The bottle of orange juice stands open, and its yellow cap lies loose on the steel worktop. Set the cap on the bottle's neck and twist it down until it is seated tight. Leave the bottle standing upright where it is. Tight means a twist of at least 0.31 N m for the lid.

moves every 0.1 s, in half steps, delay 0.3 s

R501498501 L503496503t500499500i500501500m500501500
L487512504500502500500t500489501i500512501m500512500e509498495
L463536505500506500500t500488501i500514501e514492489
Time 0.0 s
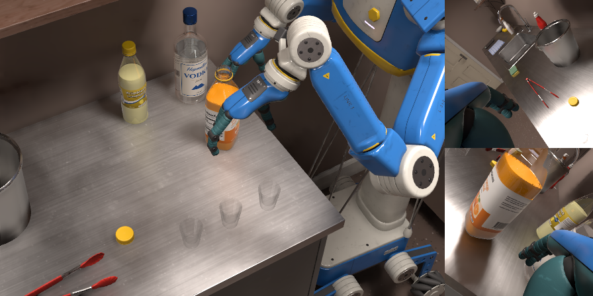C549 R522807575500600500409500458096t515488623i521606624m504606625e598791640 L515736465500600500591500542096t515512623i521394624m504394625e590748455

L442560506500508500500t500486501i500513500m500512500e516490488
L432572507500510500500t500487500i500512500m500512500e503502500
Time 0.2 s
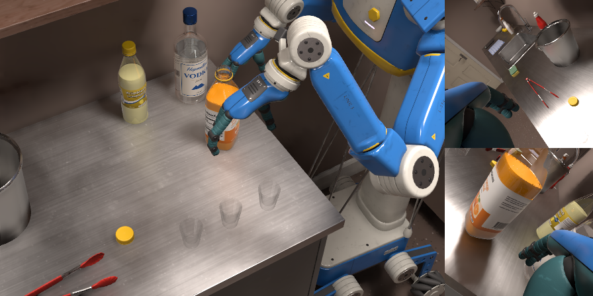C549 R522807575500600500409500458096t515488623i521606624m504606625e598791640 L514737465500600500591500542095t515509624i521399625m504397625e590748455

L428578508500512500500t500489500i500505500m500512500
L425578508499512501500t500495500i500505500m500505500
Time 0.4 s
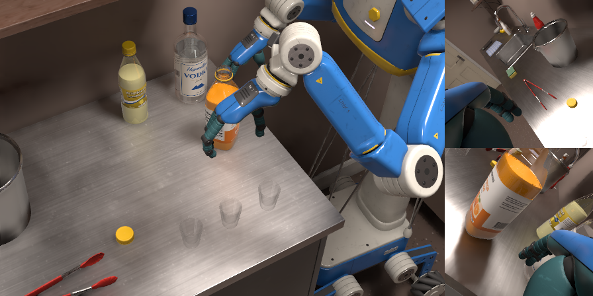C549 R522807575500600500409500458096t515488623i521606624m504606625e598791640 L507745465500600500592500539073t515498625i521410625m504408625e592747454

L425578508500512503500t500499500i500501500
L428578508500512503500t500491500i500507500m500502500e469532535
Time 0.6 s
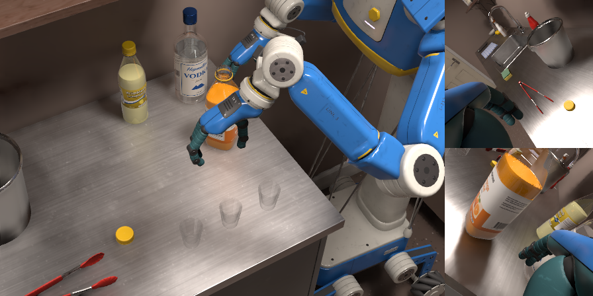C549 R522807575500600500409500458096t515488623i521606624m504606625e598790640 L502751466501600500593499536062t515492624i521415625m504414625e590748455

L428580508500512503500t499500500i500501500m500501500e465532539
L429580507499510501500t500490499i500507499m500505499
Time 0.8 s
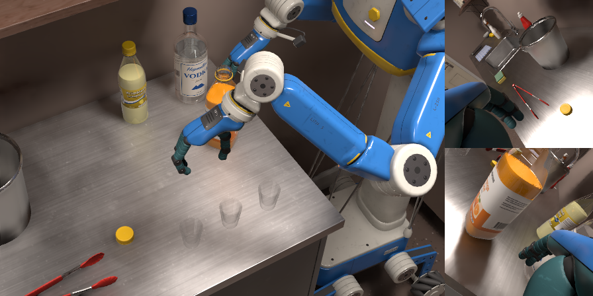C549 R522807575500600500409500458096t515488623i521606624m504606625e598790640 L492761466501600500595499531059t515490625i521416625m504415625e588750458

L428580508499510501500t500502500i500499500m500501500
L429580507499512501500
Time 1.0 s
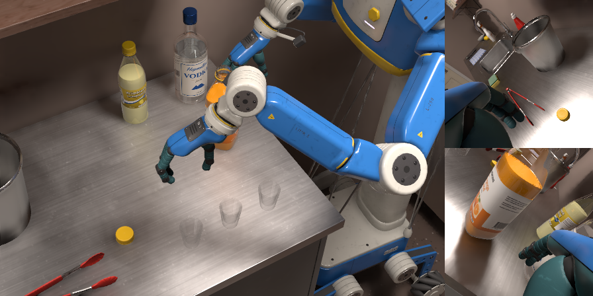C549 R522807575500600500409500458096t515488623i521606624m504606625e598791640 L485769467500600500596500527053t515487625i521419625m504417625e584754461

L428580508500512503500t500505500
L429582507500512503500
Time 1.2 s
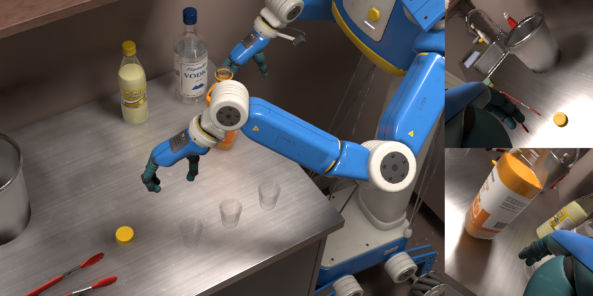C549 R522807575500600500409500458096t515488623i521606624m504606625e598791640 L478778467501600500597499524050t515485624i521420625m504419625e580755465

L429580507499510501500
L432580507499510501500
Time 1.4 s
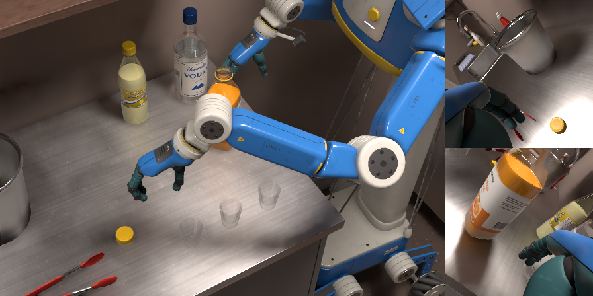C549 R522807575500600500409500458096t515488623i521606624m504606625e598791640 L472784468501600500598499520054t515487624i521419625m504418625e576755468

L436572508
L446560507
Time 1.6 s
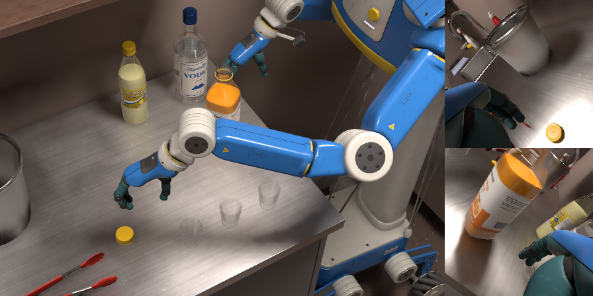C549 R522807575500600500409500458096t515488623i521606624m504606625e598791640 L465792468501600500599499517055t515488624i521419625m504418625e571755473

L464538506
hold
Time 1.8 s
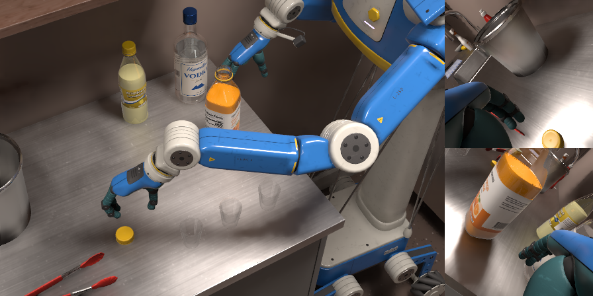C549 R522807575500600500409500458096t515488623i521606624m504606625e598791640 L457802468501600500599499514055t515488624i521419625m504418625e565753478

L499500501
hold
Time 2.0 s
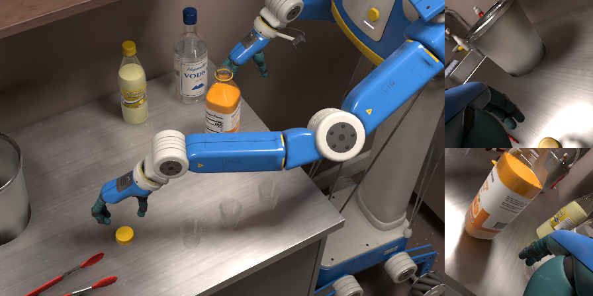C549 R522807575500600500409500458096t515488623i521606624m504606625e598791640 L454806469501600500599499514055t515488624i521419625m504418625e560751482

hold
hold
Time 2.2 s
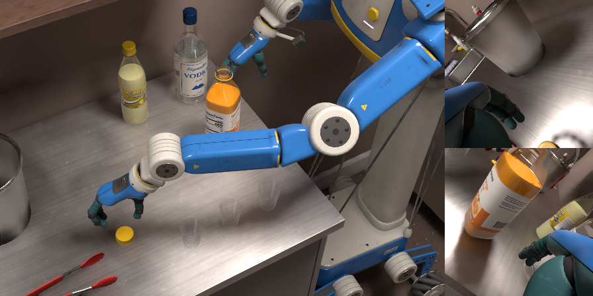C549 R522807575500600500409500458096t515488623i521606624m504606625e598791640 L453806469500600500599500514055t515488624i521419625m504418625e559750483

hold
L503496503
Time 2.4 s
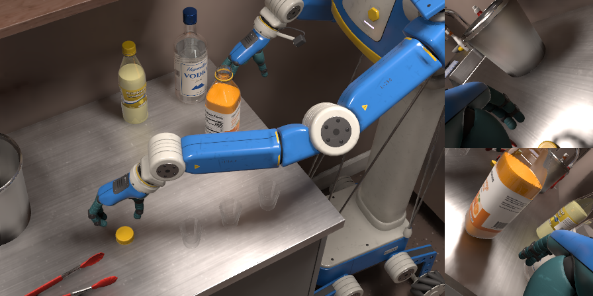C549 R522807575500600500409500458096t515488623i521606624m504606625e598791640 L453806469500600500599500514055t515488624i521419625m504418625e559750483

L506494503
hold
hold
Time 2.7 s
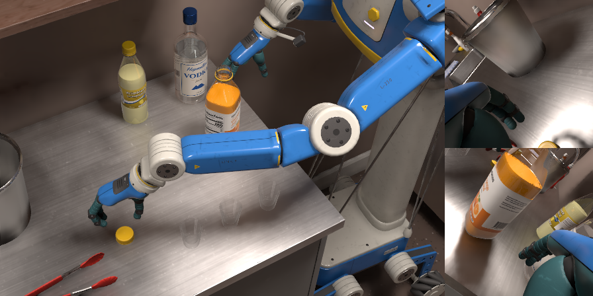C549 R522807575500600500409500458096t515488623i521606624m504606625e598791640 L453806469500600500599500514055t515488624i521419625m504418625e559751483

L501496501
hold
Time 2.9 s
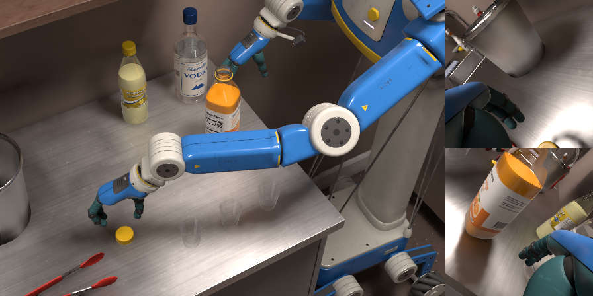C549 R522807575500600500409500458096t515488623i521606624m504606625e598791640 L454805469500600500599500514055t515488624i521419625m504418625e560751482

L501504501
L503530500500502500500
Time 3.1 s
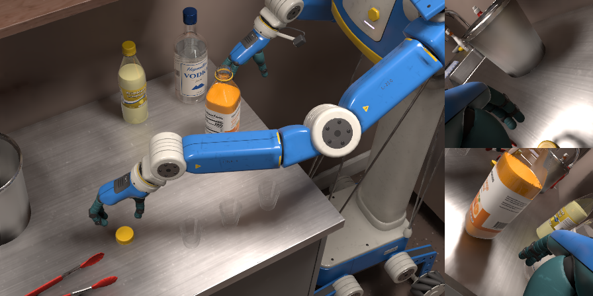C549 R522807575500600500409500458096t515488623i521606624m504606625e598791640 L454805469500600500599500514055t515488624i521419625m504418625e560751482

L504556499
L501566499
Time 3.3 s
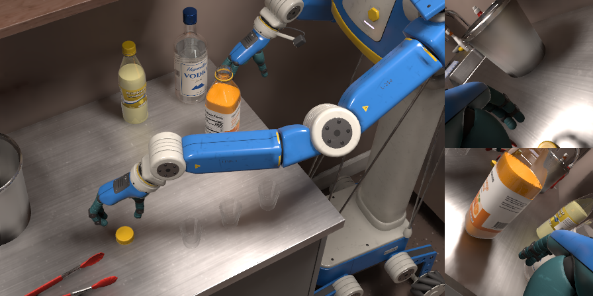C549 R522807575500600500409500458096t515488623i521606624m504606625e598791640 L454806469500600500599500514055t515488624i521419625m504418625e560751483

L501560499
L501544501
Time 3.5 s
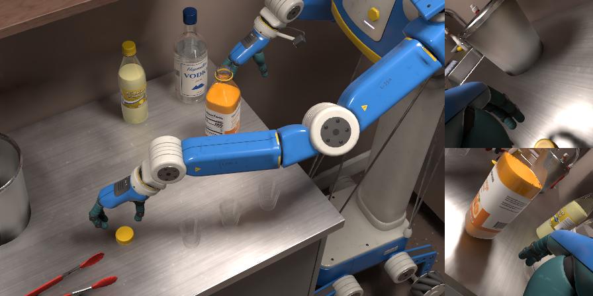C549 R522807575500600500409500458096t515488623i521606624m504606625e598791640 L454813469500600500599500513055t515488624i521419625m504418625e559751485

L503528500
L503512500
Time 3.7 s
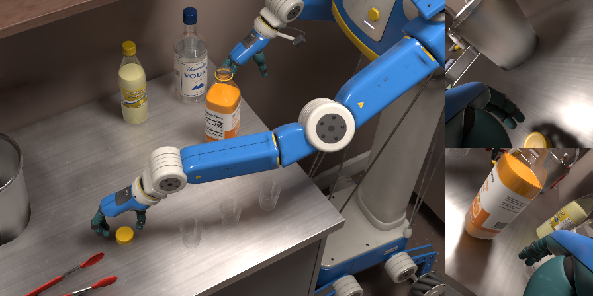C549 R522807575500600500409500458096t515488623i521606624m504606625e598791640 L454819468500600500599500513055t515488624i521419625m504418625e556750488

hold
Li500499500
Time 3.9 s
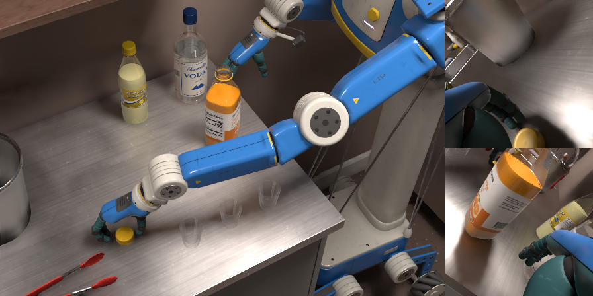C549 R522807575500600500409500458096t515488623i521606624m504606625e598791640 L453821468500600500599500513055t515488624i521419625m504418625e554749490

hold
Lt500498500i500501500m500501500
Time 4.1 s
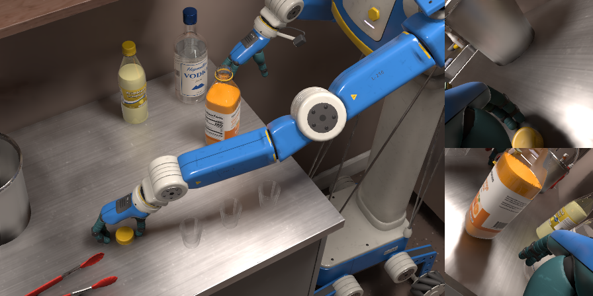C549 R522807575500600500409500458096t515488623i521606624m504606625e598791640 L453821468500600500599500513054t515488624i521419625m504418625e553748491

L507500502t500494500i500505500m500505500
L510496502501498499500
L510494502i500505500m500505500
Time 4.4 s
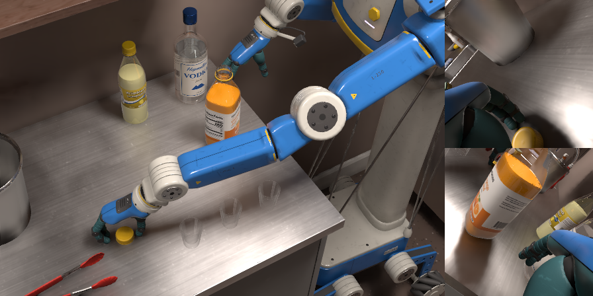C549 R522807575500600500409500458096t515488623i521606624m504606625e598791640 L453821468500600500599500513054t515488624i521419625m504419625e553748491

Lt500496500i500505500m500505500
Lt500496500i500505500m500505500
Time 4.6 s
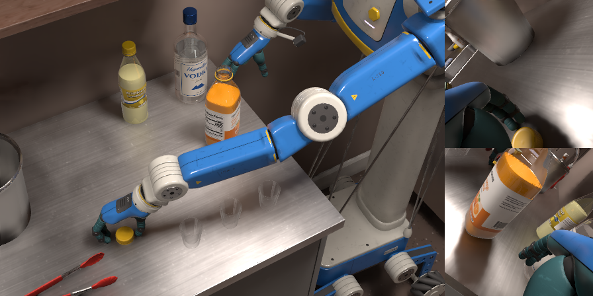C549 R522807575500600500409500458096t515488623i521606624m504606625e598791640 L454821469500600500599500514047t515484624i521422625m504422625e555750490

Li500505500m500505500
Lt500496500i500505500m500505500
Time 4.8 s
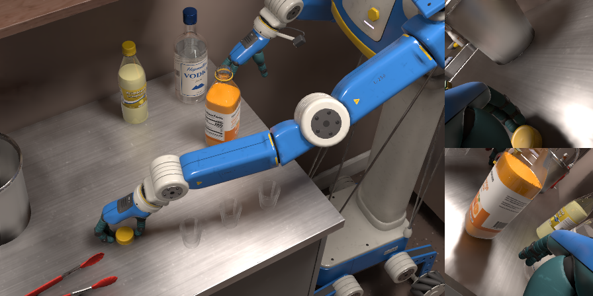C549 R522807575500600500409500458096t515488623i521606624m504606625e598791640 L454821469500600501599500514041t515482624i521426625m504426625e556751489

L504496502t500501500i500501500m500505500
Lt500499500i500501500m500499500
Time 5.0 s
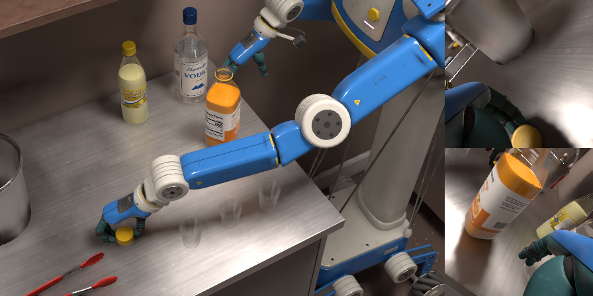C549 R522807575500600500409500458096t515488623i521606624m504606625e598791640 L454821469500600501599500514037t515480624i521428625m504428625e556751489

Lt501484497i500510498m500503499
Lt502470492i499518495m500507497
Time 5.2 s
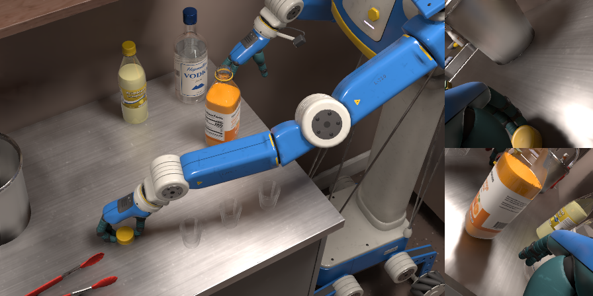C549 R522807575500600500409500458096t515488623i521606624m504606625e598791640 L454821469500600501599500514037t515482624i521429626m504431625e556751489

Lt503468490i499520494m500510497
L503478506t503469490i499522493m500512496
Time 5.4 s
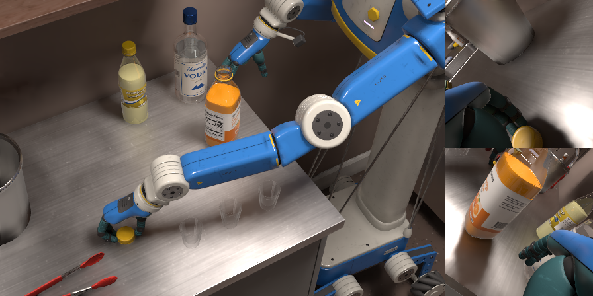C549 R522807575500600500409500458096t515488623i521606624m504606625e598791640 L455821469500600501599500514035t515480624i521430625m504430625e556751489

L507448510
L519420523m501512496
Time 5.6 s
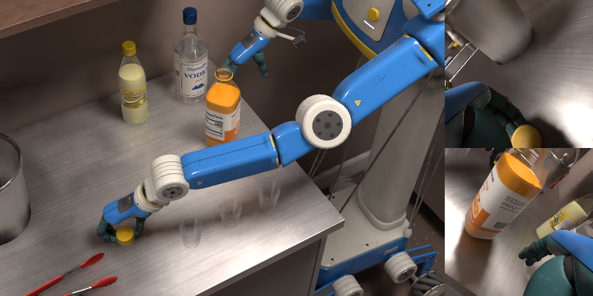C549 R522807575500600500409500458096t515488623i521606624m504606625e598791640 L455821469500600501599500514032t515477624i521430625m504430625e556751489

L535410536500498500500
L547408549500494500500t503466488i499524492m501513496
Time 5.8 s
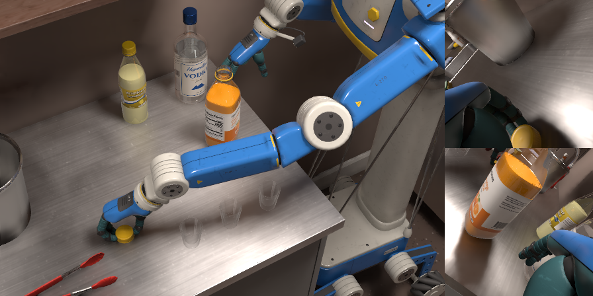C549 R522807575500600500409500458096t515488623i521606624m504606625e598791640 L455817470500600500599500514032t515477624i521430625m503431625e559753486

L554410556500492500500t503464486i499525491e545520466
L557416562501492499500
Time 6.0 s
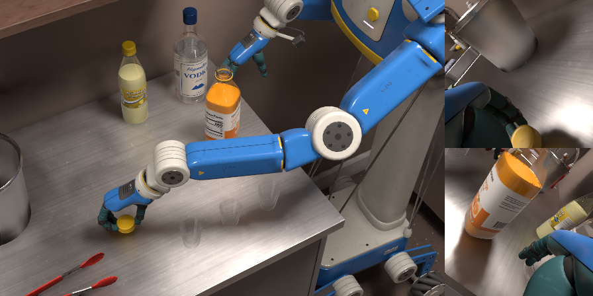C549 R522807575500600500409500458096t515488623i521606624m504606625e598791640 L459806474500600500599500515032t515478624i521431625m504431625e564756482

L558420564501494499500m501513495
L555430564501494499500
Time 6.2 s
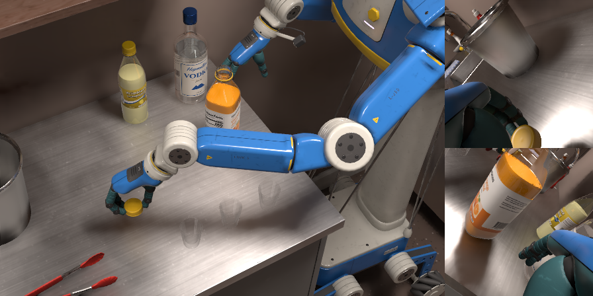C549 R522807575500600500409500458096t515488623i521606624m504606625e598791640 L464797479500600500598501518031t515477624i522431625m503431625e569759478

L552438558500494497500
L539454543
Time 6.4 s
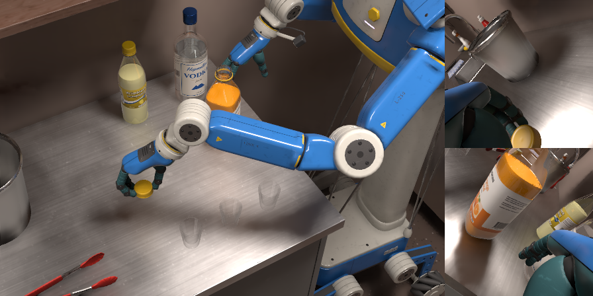C549 R522807575500600500409500458096t515488623i521606624m504606625e598791640 L470790486500600500598500520031t515477624i522431625m504431625e573760476

L519476520501498499500
hold
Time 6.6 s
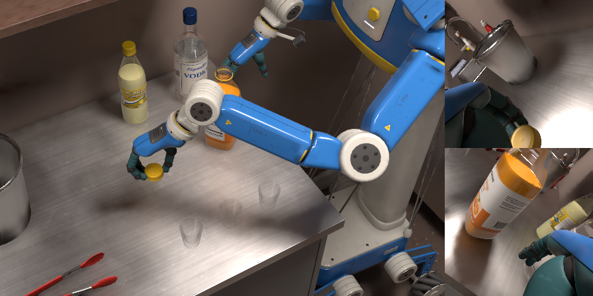C549 R522807575500600500409500458096t515488623i521606624m504606625e598791640 L474786490500600500598500522031t515477624i522431625m504431625e575762475

hold
hold
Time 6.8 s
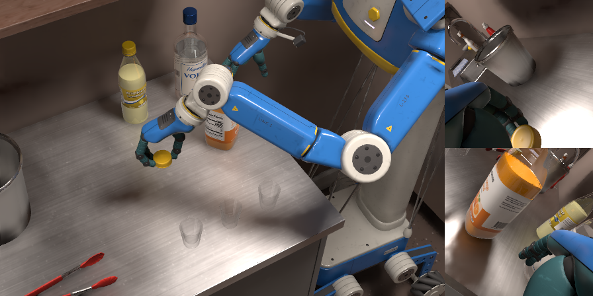C549 R522807575500600500409500458096t515488623i521606624m504606625e598791640 L476783492500600500597500523031t515477624i522431625m504431625e575762475

hold
R501498504 L501496504
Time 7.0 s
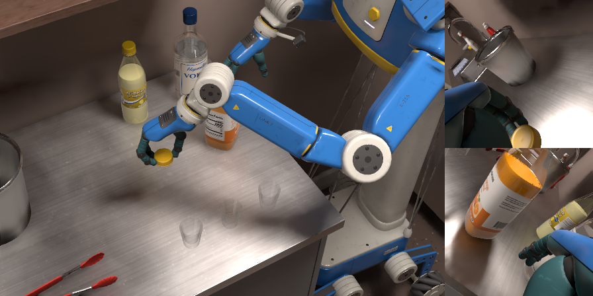C549 R522807575500600500409500458096t515488623i521606624m504606625e598791640 L476783492500600501597500523031t515477624i522431625m504431625e575762475

R500498506 L500496506 B500501500
R498498507 L498498507 B500503500
R497496508 L497498508 B499505500
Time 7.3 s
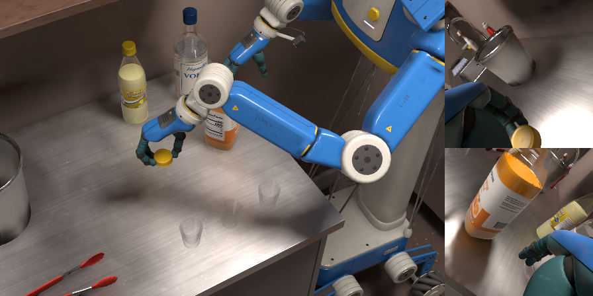C549 R522807575500600500409500458096t515488623i521606624m504606625e598791640 L476783492500600501597499523031t515477624i522431625m504431625e575762475

R496496510 L496498510 B499507500
R495496513 L495496513 B499508500
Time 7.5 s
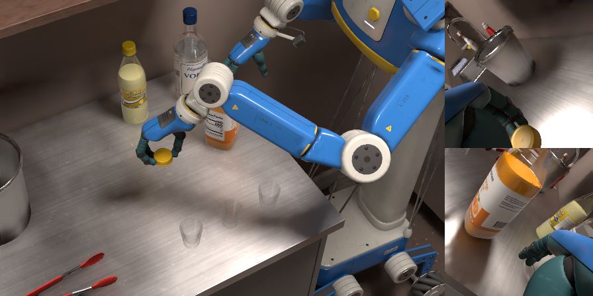C549 R522807576500600500409500458096t515488623i521606624m504606625e598790640 L476783493500600501597499523031t515477624i522431625m504431625e575762475

R494498514 L494496514 B499509500
R491498517 L491496517 B499510500
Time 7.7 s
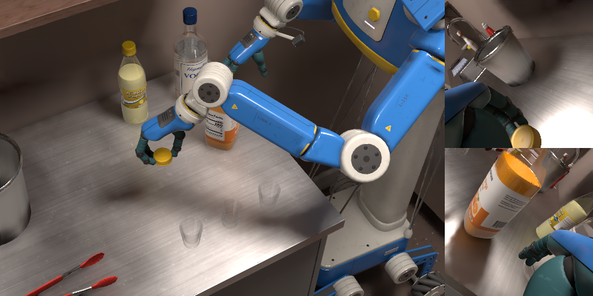C549 R522807576500600500409500458096t515488623i521606624m504606625e599790640 L475783493501600501597499523031t515477624i522431625m504431625e575762475

R490498521 L490498521 B499512500
R488498522 L490498524 B499513500
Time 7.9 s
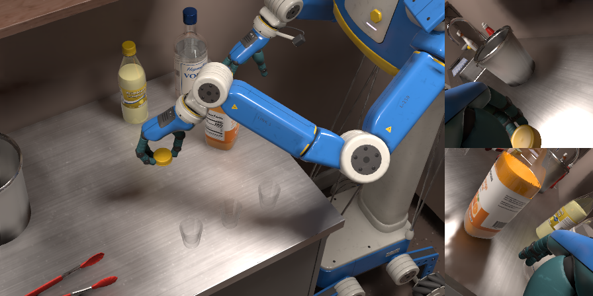C549 R522807576500600500409500458096t515488623i521606624m504606625e599790639 L476783493501600501597499523031t515477624i522431625m504431625e575762474

R488498525 L488498522 B499514500
R488496525 L488496525 B498514500
